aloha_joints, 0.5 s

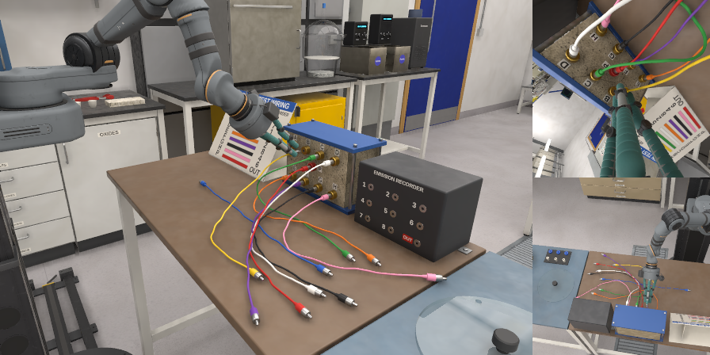R joints -7 63 51 111 96 49 -82, 635 -273 150, 77 0 -64, -64 0 -77, 16. Torso joints 923. Base. Camera 2 -1072 473, 53 77 -37, 82 -57 0
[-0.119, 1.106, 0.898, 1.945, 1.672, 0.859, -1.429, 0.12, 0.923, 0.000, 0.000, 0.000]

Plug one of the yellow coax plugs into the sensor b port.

[-0.114, 1.064, 0.907, 1.905, 1.685, 0.835, -1.384, 0.00, 0.923, 0.000, 0.000, 0.000]
